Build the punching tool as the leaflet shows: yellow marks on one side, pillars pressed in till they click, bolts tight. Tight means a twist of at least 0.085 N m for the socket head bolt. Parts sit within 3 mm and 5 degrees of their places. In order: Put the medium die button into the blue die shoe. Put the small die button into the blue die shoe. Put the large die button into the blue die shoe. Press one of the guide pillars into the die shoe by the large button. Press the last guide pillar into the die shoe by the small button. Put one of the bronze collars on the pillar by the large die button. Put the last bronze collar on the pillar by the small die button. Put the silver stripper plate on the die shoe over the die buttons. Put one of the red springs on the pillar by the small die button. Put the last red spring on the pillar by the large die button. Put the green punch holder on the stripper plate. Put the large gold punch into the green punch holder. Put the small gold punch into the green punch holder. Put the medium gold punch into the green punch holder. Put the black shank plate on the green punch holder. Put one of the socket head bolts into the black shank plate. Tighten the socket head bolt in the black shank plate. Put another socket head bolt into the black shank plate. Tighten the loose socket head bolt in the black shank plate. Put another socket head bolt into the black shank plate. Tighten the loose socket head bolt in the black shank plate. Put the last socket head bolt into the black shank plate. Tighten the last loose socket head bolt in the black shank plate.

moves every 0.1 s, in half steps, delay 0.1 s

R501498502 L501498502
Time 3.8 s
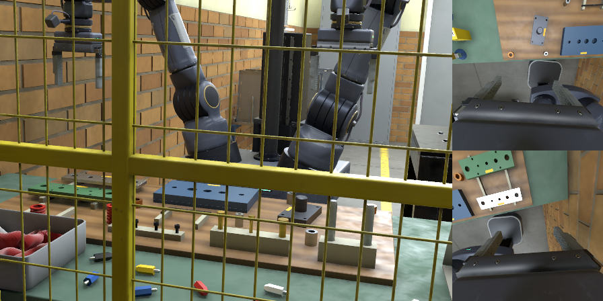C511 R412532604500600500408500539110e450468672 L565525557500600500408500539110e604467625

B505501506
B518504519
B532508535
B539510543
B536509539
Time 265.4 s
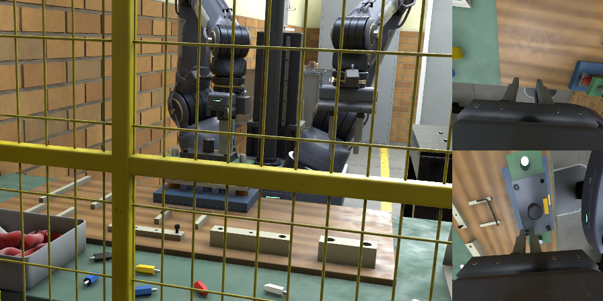C511 R504559548500600500549500587008e483467616 L563553532500600500404500526036e598468596

hold
hold
R500498502500500500500
hold
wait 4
R498500502500454500500
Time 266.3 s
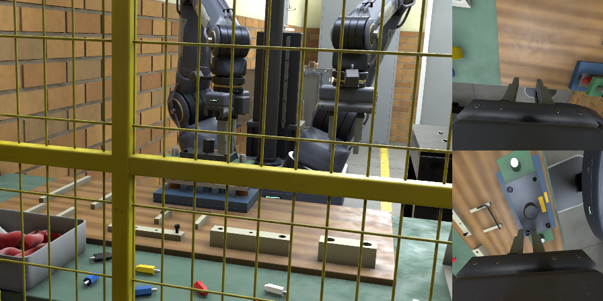C511 R503559548500600500551500586016e483467617 L563553532500600500404500526036e598468596

R498500502500408500500
R498500502500384500500
R500498502500386500500
R500498502500384500500
R498498502500382500500
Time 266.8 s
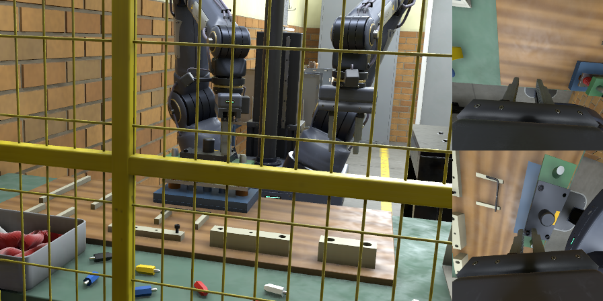C511 R504559548500600500472500596016e476468614 L563553532500600500404500526036e598468596

R498498502500382500500
R500498502500382500500
R500500502500384500500
R500500502500382500500
R498500502500384500500
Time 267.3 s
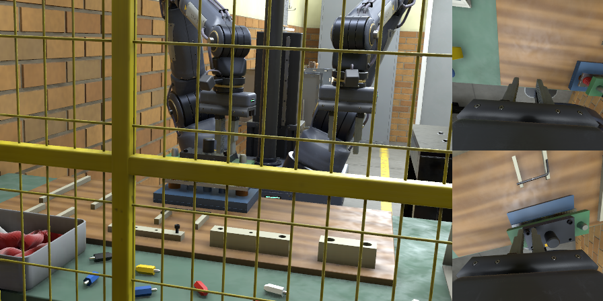C511 R503559548500600500403500525016e470470612 L563553532500600500404500526036e598468596

R498498502500382500500
R498498502500384500500
R500498502500384500500
R500500502500384500500
R500500502500384500500
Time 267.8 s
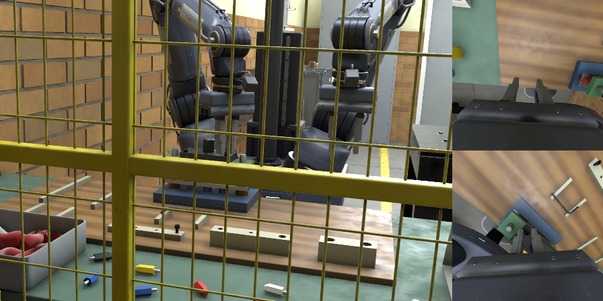C511 R503559548500600500430500428016e463472609 L563553532500600500404500526036e598468596

R500500502500384500500
R500498502498384500500
R498498502498382500500
R499498504500382500500
R500500502500384500500
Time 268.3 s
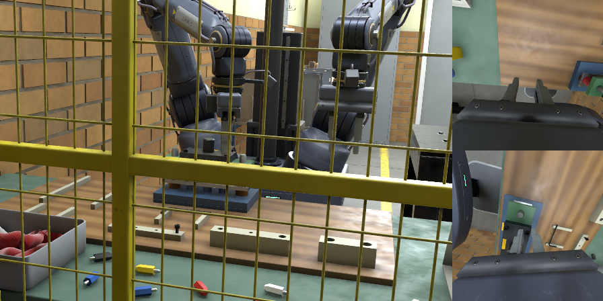C511 R503559548500600500516500401016e459474607 L563553532500600500404500526036e598468596

R500500502500384500500
R500500502500382500500
R498498502500382500500
R500498502500384500500
R498498502500392500500
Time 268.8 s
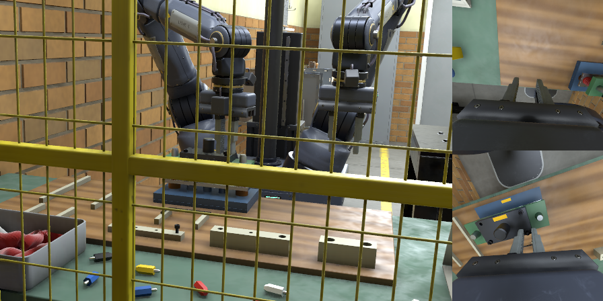C511 R503559548500600500596500473016e452479603 L563553532500600500404500526036e598468596

R500500502498430500500e480516489
R500500502500472500500
hold
R500498502500500500484
hold
